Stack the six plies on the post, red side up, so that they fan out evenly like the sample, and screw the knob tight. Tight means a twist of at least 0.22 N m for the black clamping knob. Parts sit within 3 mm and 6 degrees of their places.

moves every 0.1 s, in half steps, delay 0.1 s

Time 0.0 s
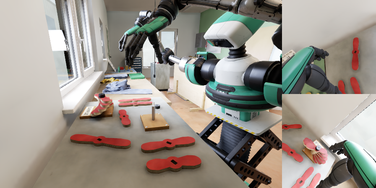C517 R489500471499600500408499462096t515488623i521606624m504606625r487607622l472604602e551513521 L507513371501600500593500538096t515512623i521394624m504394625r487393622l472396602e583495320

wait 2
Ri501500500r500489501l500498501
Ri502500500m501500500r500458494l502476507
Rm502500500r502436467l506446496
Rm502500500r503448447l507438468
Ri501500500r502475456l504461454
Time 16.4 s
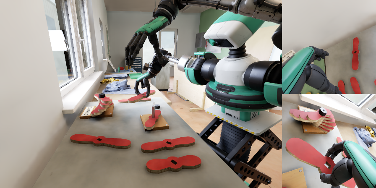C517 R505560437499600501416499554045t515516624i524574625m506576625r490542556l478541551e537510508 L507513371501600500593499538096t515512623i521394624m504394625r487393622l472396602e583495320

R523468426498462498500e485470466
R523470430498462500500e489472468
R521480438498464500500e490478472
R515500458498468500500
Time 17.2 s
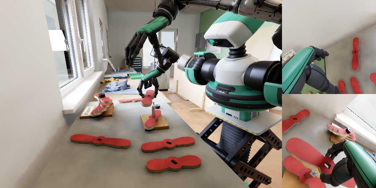C517 R511557419500600500401500517045t515516624i524574625m506576625r490542556l478541551e533505501 L507513371501600500593499538096t515512623i521394624m504394625r487393622l472396602e583495320

R500498500500500500500
hold
R502500500
R512504492
R524506484502500500500
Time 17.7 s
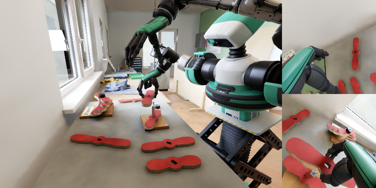C517 R512558418500600500401500517045t515516624i524574625m506576625r490542556l478541551e533504500 L507513371501600500593499538096t515512623i521394624m504394625r487393622l472396602e583495320

R528508480502498500500
R526510482
R516518488500500498500
R506524496t500521496r499501500l500501500
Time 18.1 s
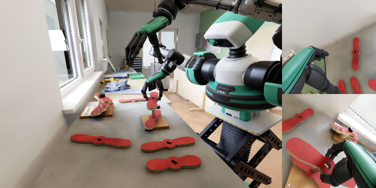C517 R517561415500600501401500516045t515516624i524574625m506576625r490542556l478541551e530503495 L507513371501600500593499538096t515512623i521394624m504394625r487393622l472396602e583495320

R500526500
R500524502
R502522500e498500496
R500522500
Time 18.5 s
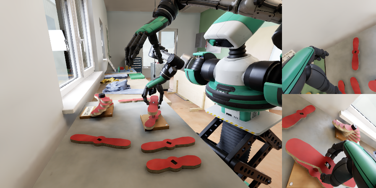C517 R517566415501600501401501516044t514516624i524574625m506576625r489543556l478542551e529505494 L507513371501600500593499538096t515512623i521394624m504394625r487393622l472396602e583495320

R500530500
R502544502
R502554502
R502558502
